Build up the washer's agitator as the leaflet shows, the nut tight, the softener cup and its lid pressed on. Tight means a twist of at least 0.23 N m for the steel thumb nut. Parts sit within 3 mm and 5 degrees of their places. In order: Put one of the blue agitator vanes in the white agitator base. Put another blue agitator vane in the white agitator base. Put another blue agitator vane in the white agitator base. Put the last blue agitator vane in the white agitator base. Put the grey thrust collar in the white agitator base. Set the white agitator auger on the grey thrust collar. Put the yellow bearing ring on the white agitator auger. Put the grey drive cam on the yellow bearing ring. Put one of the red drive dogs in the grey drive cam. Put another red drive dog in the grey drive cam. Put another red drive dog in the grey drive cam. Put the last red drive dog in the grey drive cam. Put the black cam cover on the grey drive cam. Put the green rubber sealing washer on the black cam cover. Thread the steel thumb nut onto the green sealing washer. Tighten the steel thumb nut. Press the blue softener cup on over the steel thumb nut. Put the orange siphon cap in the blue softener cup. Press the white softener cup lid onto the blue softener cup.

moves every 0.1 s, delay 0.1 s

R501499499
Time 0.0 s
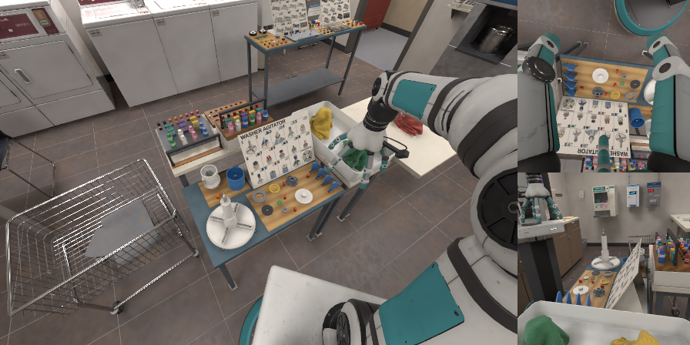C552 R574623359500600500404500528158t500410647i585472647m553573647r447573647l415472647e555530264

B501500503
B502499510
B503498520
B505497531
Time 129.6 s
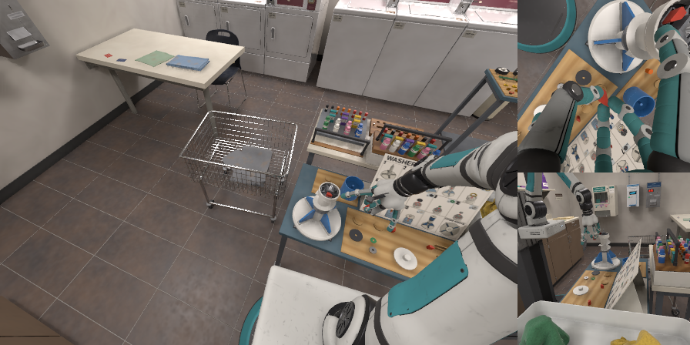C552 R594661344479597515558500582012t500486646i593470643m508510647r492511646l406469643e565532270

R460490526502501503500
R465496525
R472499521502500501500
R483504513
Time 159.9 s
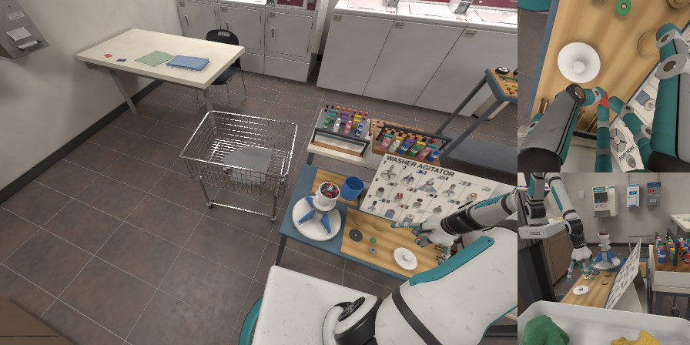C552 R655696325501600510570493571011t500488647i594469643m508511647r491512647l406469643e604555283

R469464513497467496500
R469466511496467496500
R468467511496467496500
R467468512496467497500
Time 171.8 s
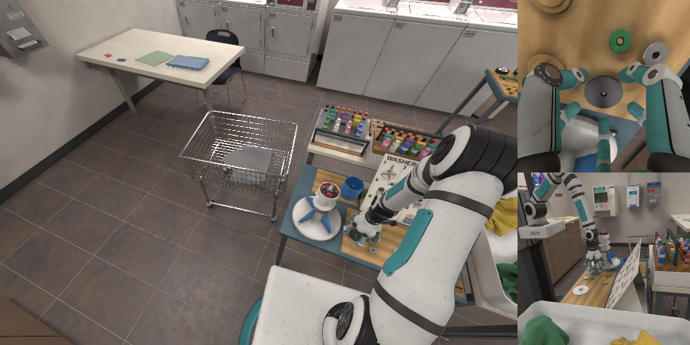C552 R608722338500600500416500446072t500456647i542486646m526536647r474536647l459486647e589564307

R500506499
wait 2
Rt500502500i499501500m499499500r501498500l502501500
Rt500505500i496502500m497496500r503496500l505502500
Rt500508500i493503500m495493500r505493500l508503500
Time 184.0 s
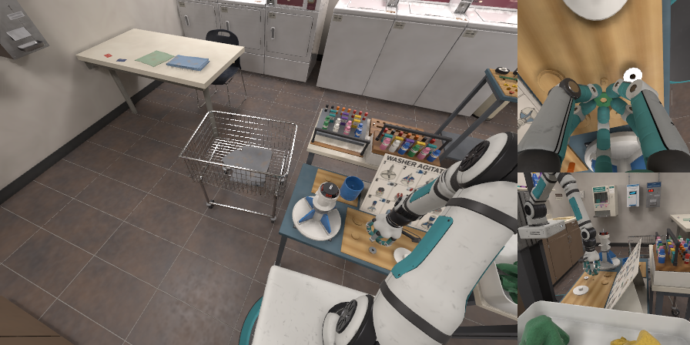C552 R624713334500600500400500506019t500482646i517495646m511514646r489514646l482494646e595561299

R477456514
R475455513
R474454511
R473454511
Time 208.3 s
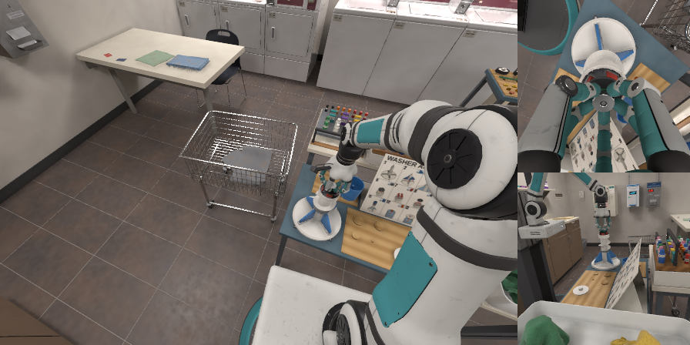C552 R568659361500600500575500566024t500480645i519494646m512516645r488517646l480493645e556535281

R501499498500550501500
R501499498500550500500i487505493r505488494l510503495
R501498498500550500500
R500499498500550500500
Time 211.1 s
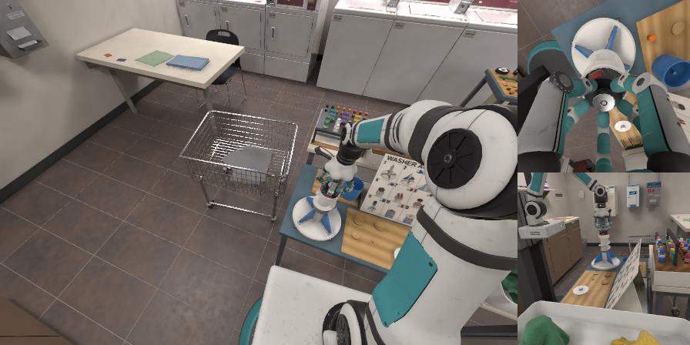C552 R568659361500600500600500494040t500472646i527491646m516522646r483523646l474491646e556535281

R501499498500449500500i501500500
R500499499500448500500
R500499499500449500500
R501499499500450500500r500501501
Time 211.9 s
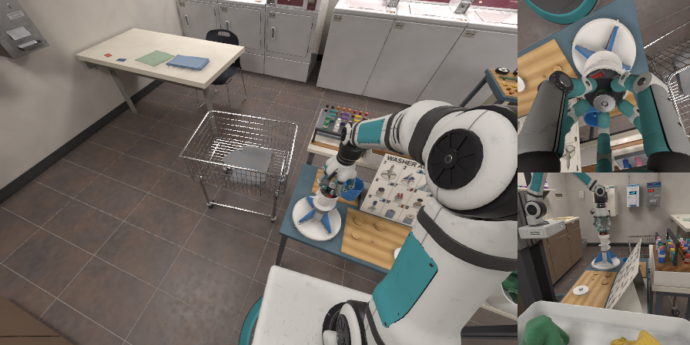C552 R568659361500600500497500600042t500471646i528491646m517523646r483524647l472491647e556535281

R501499499500450500500
R501499499500450500500
R500499499500450500500
R500499499500450500500
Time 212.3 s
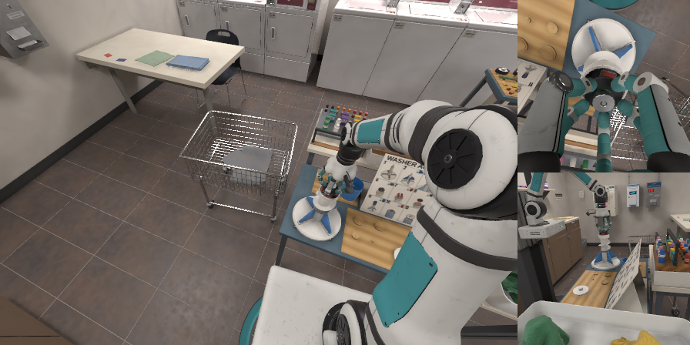C552 R568659361500600500435500576042t500471646i528491646m517523646r483524647l472491647e556535281

R501499499500450500500
R501499499500451500500
R501500499500451500500
R501500499501450500500
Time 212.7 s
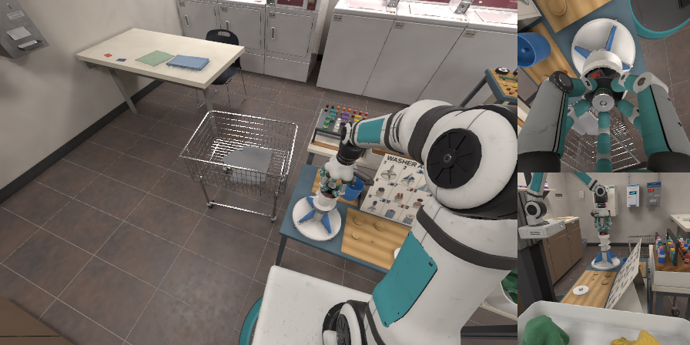C552 R568659361500600500400500510042t500471646i528491646m517523646r483524647l472491647e556535281

R501499499501450500500
R501498498500450500500t500502501i499500501m500499501r502497500l502501500
R501498498500450500500t500505501i495501501m498496501r503495500l505502500
R501499499500452500500t500505500i495501500r503495500
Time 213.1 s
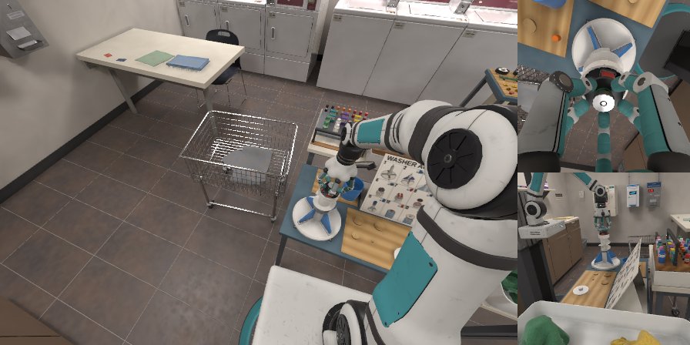C552 R568659361500600500422500437041t500472647i528491646m517523646r483524647l472491647e556535281

R501499499500468500500t500507500i494502500m496495500r504495500l505501500
R500499499500488500500t500505499i494502499m496495499r503496499l506501499
Rt500503498i496502498m497496498r503496498l504501498
Rt500506497i492503496m495493496r505492496l508503496
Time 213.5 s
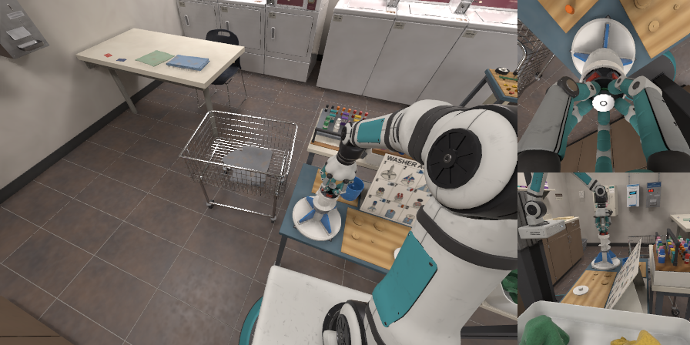C552 R568659361500600500460500408028t500479647i521493647m513518647r487518647l478493647e556535281

R501499498500502500500t500509495i489504494m493491494r507490493l511504494
R501499499500518500500r507490494
R501498499501539500500t500509496
R501498499501549500500i490503495l511503495
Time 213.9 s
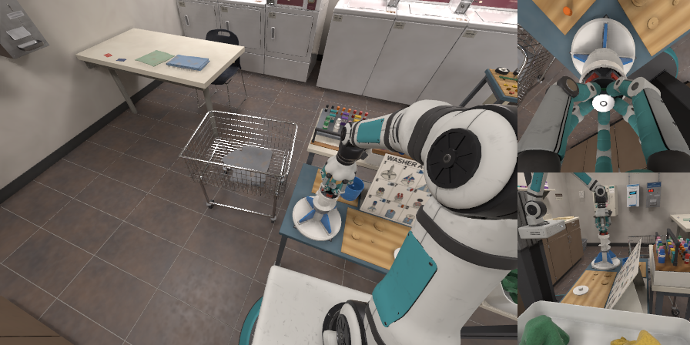C552 R568660361500600500443500418024t500480646i519493646m512516646r489517646l480494645e556535281

R501498499500550501500i489504494m493491494r507489493
R501499499500550501500
R501499499500550500500
R500498499500550500500l511503494
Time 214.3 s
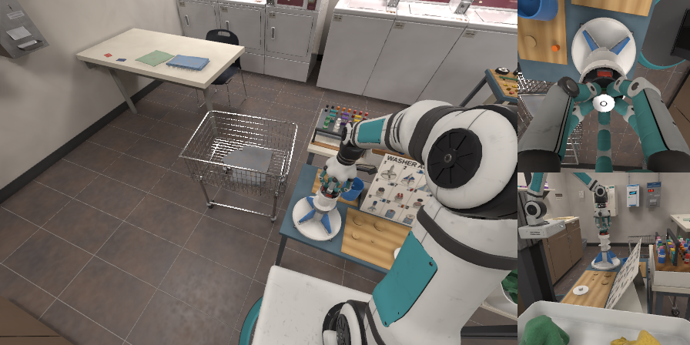C552 R568660361500600500402500482024t500480646i519494646m512516646r489517646l481494646e556535281

R501499499500551500500
R501499499500552500500
R501498499500551500500r506488494
R501499499500550500500
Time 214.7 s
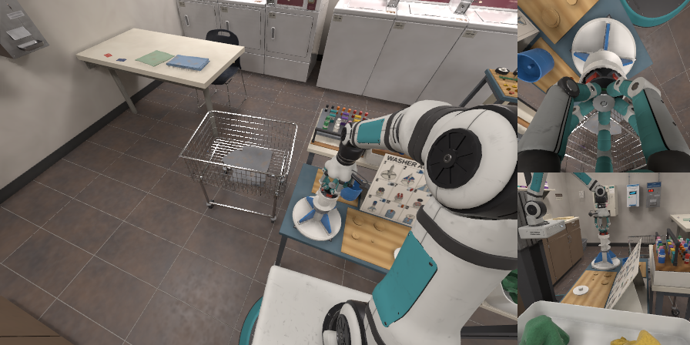C552 R568660361500600500413500548024t500480646i519494646m512516646r489517646l481494645e556535281

R501499499500550500500
R501499499500550501500
R501499499500550501500
R501499499500550500500
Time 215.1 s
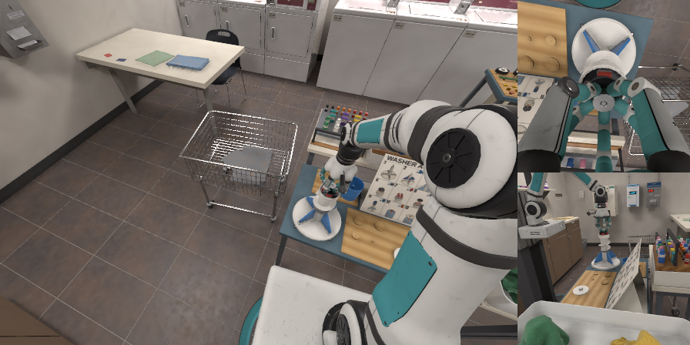C552 R568660361500600500481500598024t500480646i520494646m512516646r489517646l481493645e556535281

R501499499500550500500
R501499499500550500500
R501499499500550500500
R501499499501550500500
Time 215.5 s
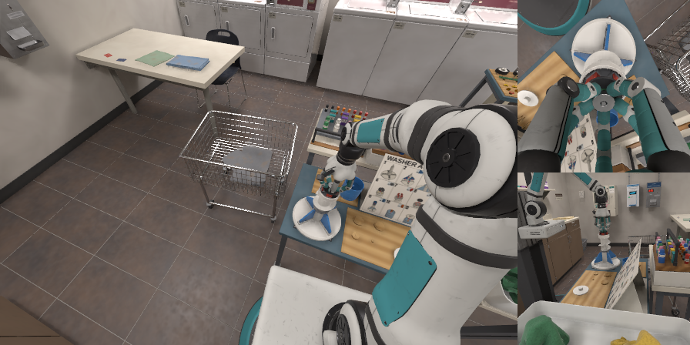C552 R568660361500600500546500589024t500480646i520494646m512516645r489516646l481493645e556535281

R501499498501550500500
R501499498500550500500
R501499498500550500500
R501498498500550500500t500510495i488503495m493491495r506489494
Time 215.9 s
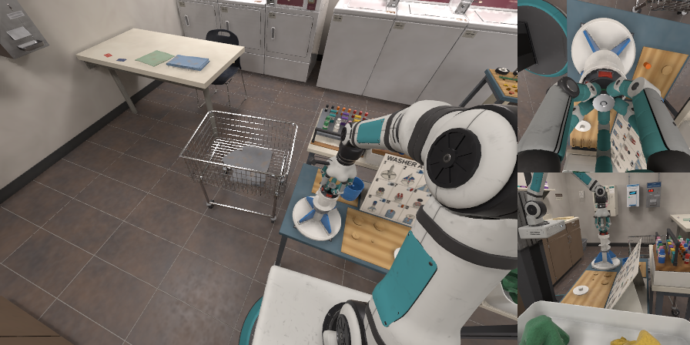C552 R568660361500600500595500531024t500480646i519494646m512516645r488516646l481493645e556535281

R501498498500550500500
R501499499500550500500
R501499499500549500500
R501499498501549500500
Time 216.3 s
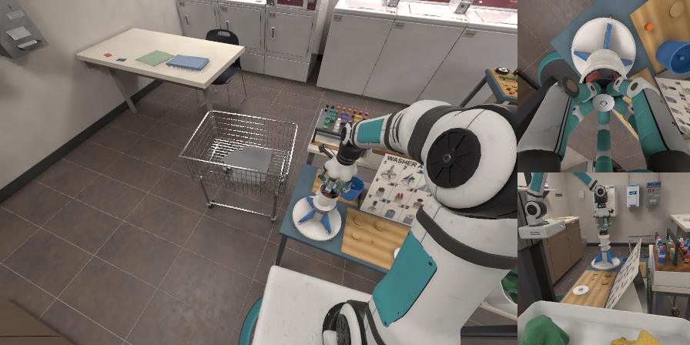C552 R568660361500600500585500448024t500480646i519493646m512516646r488516646l481493645e556535281

R501499499501550500500
R500499499500550500500
R500499499500545500500
R501499499500527500500
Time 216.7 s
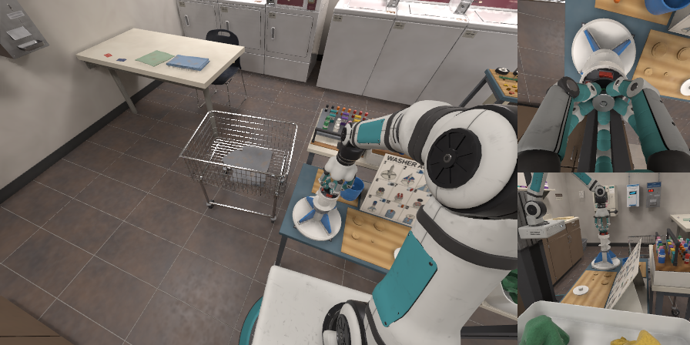C552 R568660361500600500526500403024t500480646i519493646m512516646r488517646l481493645e556535281

hold
hold
Ri489503494m494491495r505488494l511504495
Rt500504498i495501497m497496498r503494497l505502498
R500498498t500499500i500500501m500500501r501500500l501500500
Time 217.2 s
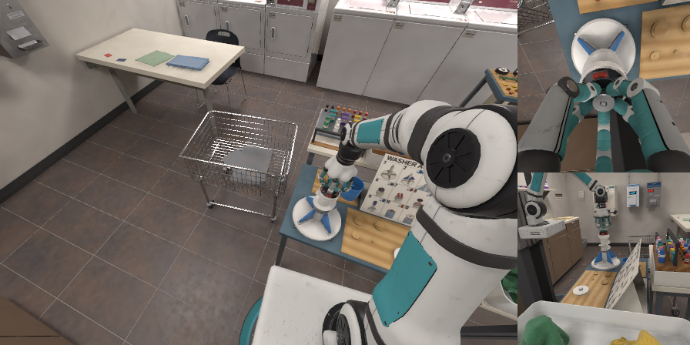C552 R568660361500600500511500401026t500479647i520493646m512517646r488517647l480493646e556535281

R500499498i501500500m500501500r500501500l500500499
R501500498500497500500l499500500
R501500499500478500500t500500499i500500499m500501499r499501499
R500499499500458500500t500499500i501499500m501501500l499500500
R500499498500450501500t500494500i505498500m504504500r496505500l495499500
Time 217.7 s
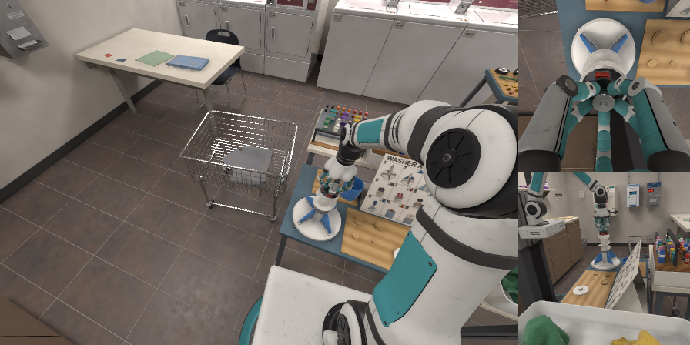C552 R568660361500600500534500406028t500478646i521493646m512518646r487518646l479493646e556535281

R501499498500449501500t500492500i506498500m505506500l493498500
R501500499500450500500t500495500m503504500l495499500
R501499500500450500500
R501499499500450500500r499501500
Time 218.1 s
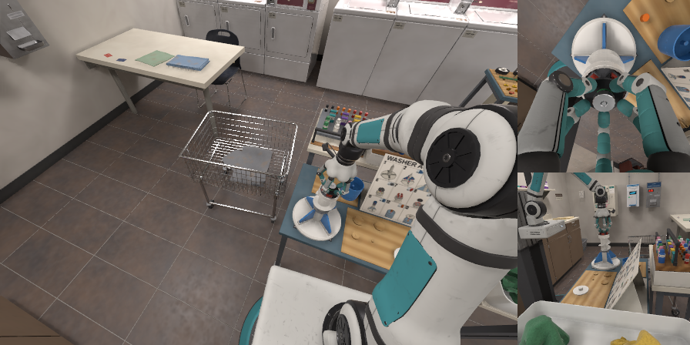C552 R568660361500600500594500467041t500471646i526491646m517523646r484523647l473491646e556535281

R501499499501451500500i501500500
R500499499501450500500
R500499498500449500500
R500499498500449500500
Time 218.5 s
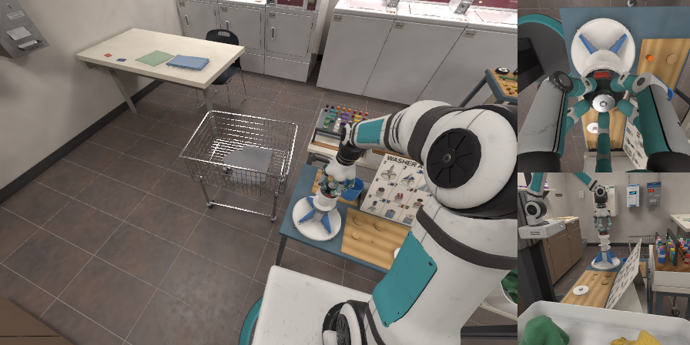C552 R568660361500600501594500533041t500471647i527491646m517523646r483523646l473491646e556535281

R501499499500449500500
R501499499500450500500
R501499499500450500500
R501499499500450500500
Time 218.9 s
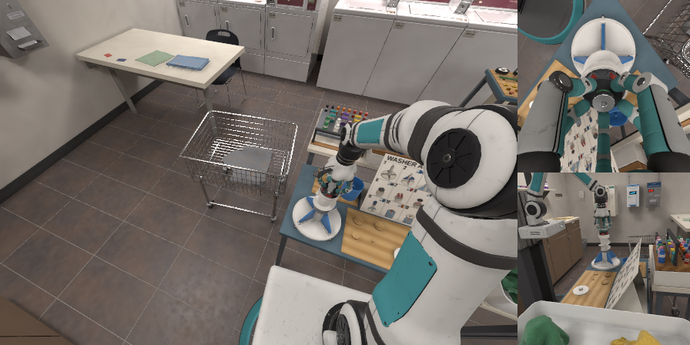C552 R568660361500600500544500590041t500471647i527491646m517523646r483523646l473491646e556535281

R501499499500450500500
R501499499500450500500
R501499499500450500500
R501499499500451500500
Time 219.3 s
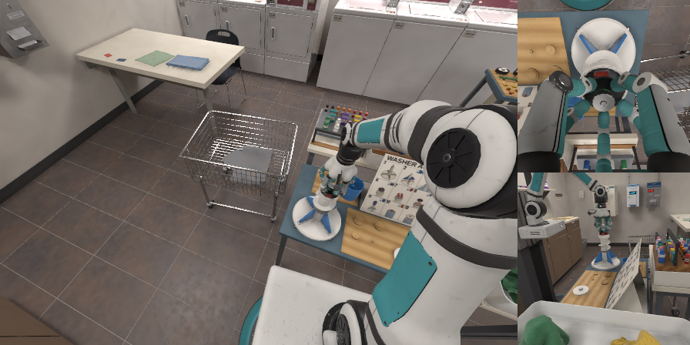C552 R568660361500600500459500591041t500471647i527491646m517523646r483523646l473491646e556535281

R500499499500451500500
R500499499500450500500
R501499498501450500500
R501499498501450500500
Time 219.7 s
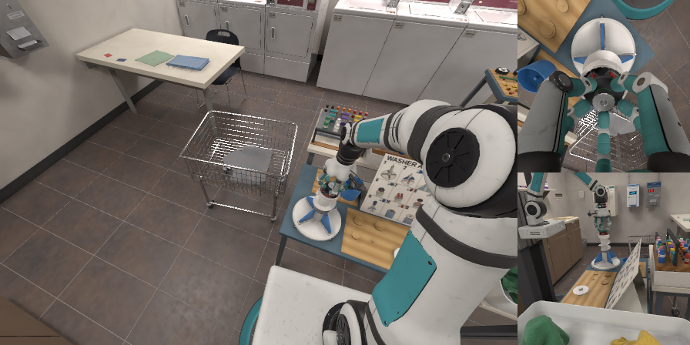C552 R568660361500600500407500537041t500471647i527491646m517523646r483523646l473491646e556535281

R501499499500449500500
R500499499500448500500
R500499499500449500500
R501499498501450500500
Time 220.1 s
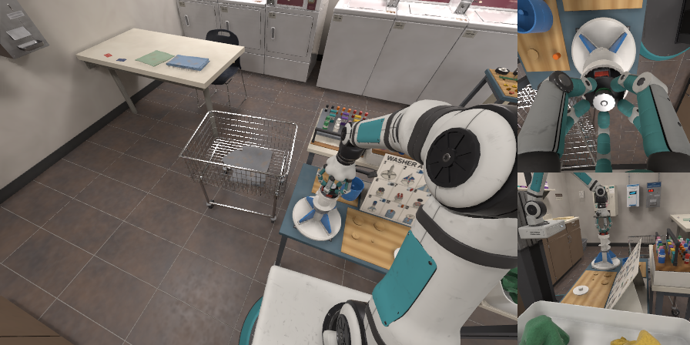C552 R568660361500600500405500469041t500471647i527491646m517523646r483523646l473491646e556535281

R501499498501450500500t500504500i497501500m498497500r502497500l503501500
R501499498500450500500t500505500i493502500r503496500l506502500
R501499499500460500500t500505500i496502500m497496500l504501500
R501499499500481500500t500505500i496502500m497496500r503496500l504501500
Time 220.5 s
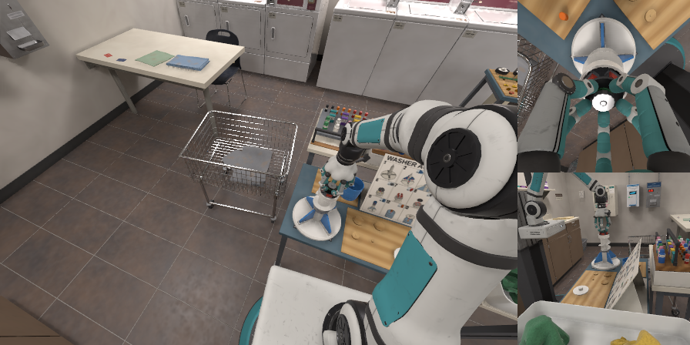C552 R568660361500600500456500410033t500476647i523492646m515520646r485520647l477493646e556535281

R501499498500495500500t500505500i496502500m497496500r503496500l504501500
Ri496501500r503496500
Rt500502499i497501499m498498499r502497499l502501499
R500499499501510500500t500505497i493502496m496494496r504494496l506502496
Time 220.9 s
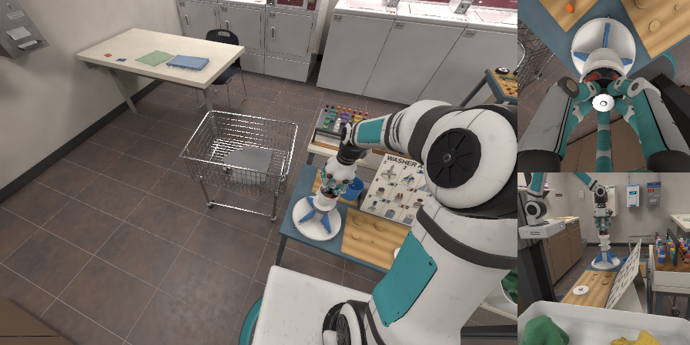C552 R568660361500600500461500408027t500479647i521494647m512517647r487517647l479493647e556535281

R500499499500530500500t500508495i490503494m494491494r506491494l510503494
R501499499500545500500t500506496i492503495m495494496r504493495l508502496
R501499499500550500500t500506497
R501499499500550500500t500507497i490503495m494493495r505491495l509502496
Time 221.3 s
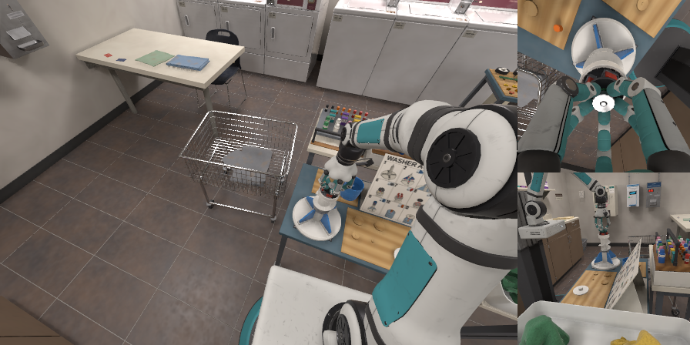C552 R568660361500600500416500446025t500479646i520494646m512516646r488517646l480494645e556535281

R501499499500550500500t500508496i489503494m493491494r506490494l510503495
R501499499500550500500
R501499499500550500500
R501498499500550500500
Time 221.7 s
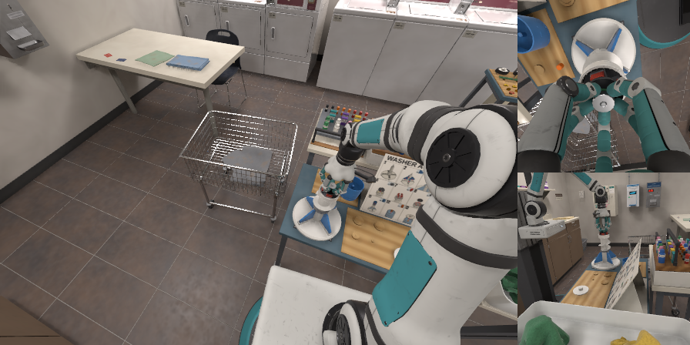C552 R568660361500600500401500511024t500480646i519494645m512516645r488517645l480494645e556535281

R501498500500550500500
R501498500500551500500
R501498499500552500500
R501498499501551500500
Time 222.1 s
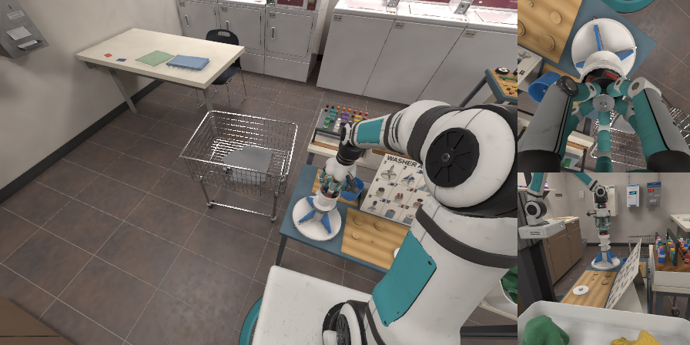C552 R568660361500600500445500584024t500480646i519494645m512516645r489517645l480494645e556535281

R501498499501550500500m493492495r504490495l510502495
R501498499500550500500
R501498499500550501500
R501498499500550501500
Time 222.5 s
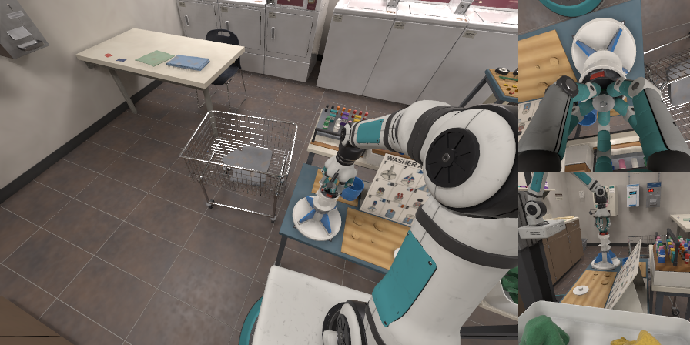C552 R568660361500600500519500598024t500479646i519494645m512516645r488517645l481493645e556535281

R501498499500550500500
R501498499500550500500
R501499499500550500500
R501499499500549500500
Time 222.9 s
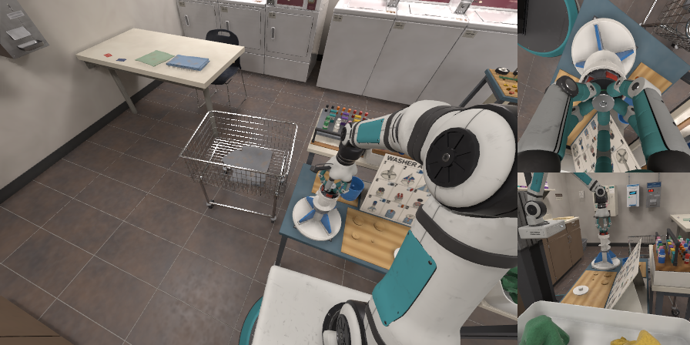C552 R568660361500600500576500565024t500479646i519494645m512516645r488516645l480493645e556535281

R501499498500549500500
R501499498501550500500
R500499499500550500500
R500499499500550500500
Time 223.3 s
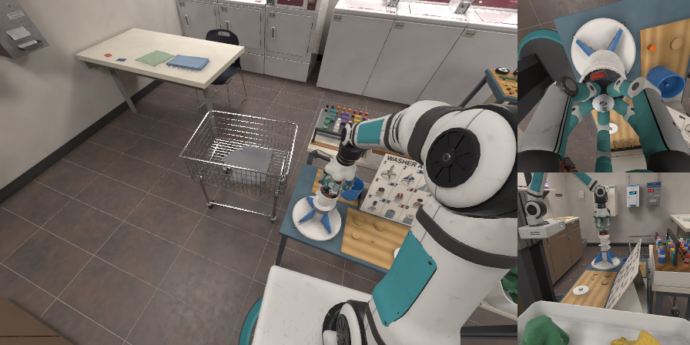C552 R568660361500600500600500494024t500479646i519494645m512516645r488516645l480493645e556535281

R500499499500550500500
R500498499500550500500
R500498499500550500500
R500498499501550500500t500508496i490502495l511504495
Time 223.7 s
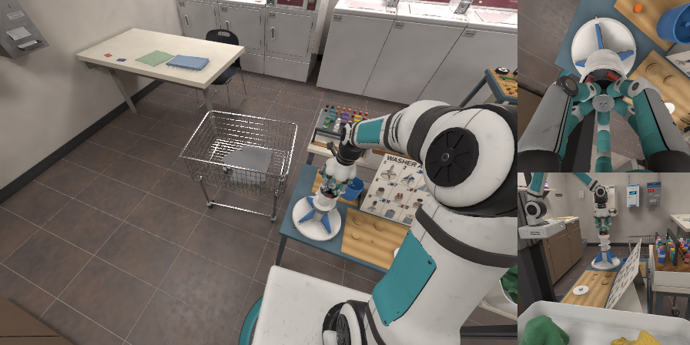C552 R568660361500600500560500420024t500480646i519494645m511516645r488517645l480493645e556535282

R500498499501550500500
R500498499500536500500
R500498499500516500500
hold
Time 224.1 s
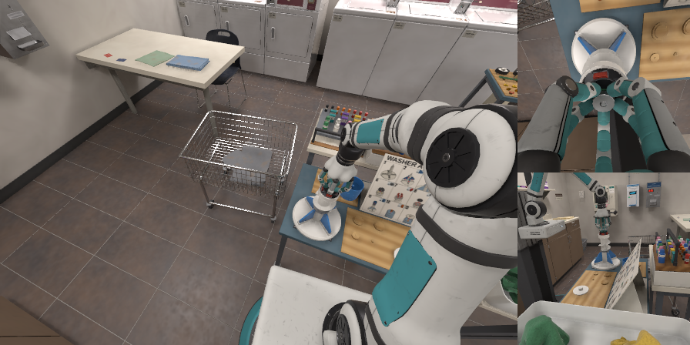C552 R568660361500600500512500401024t500480646i519494645m512516645r488517645l481494645e556535281

hold
Rt500506497i492501496m496494496r503493496l507502496
Rt500502499i498500499m499498499r501498499l502501499
Rt500499500i501500500m500501500r500501500l499500500
R501498499500496500500
R501499499500478500500t500499500m500501500r499500500l499500500
